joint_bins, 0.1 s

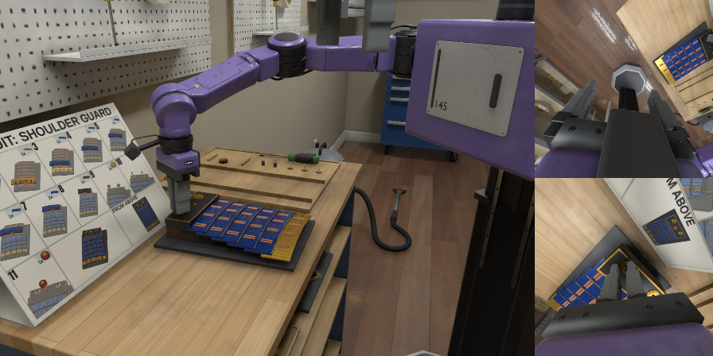R joints 90 30 73 61 73 89 -15, 633 -229 78, 1 2 -100, 32 -95 -1, 15. L joints 165 7 22 84 20 -102 53, 485 157 434, 0 0 -100, 0 -100 0, 94. Torso joints 736. Base. Camera 762 610 462, -34 -87 -36, -93 36 1

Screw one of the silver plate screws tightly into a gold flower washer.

128 127 128 127 129 129 126 41 128 128 128 128 128 128 128 255 128 128 128 128
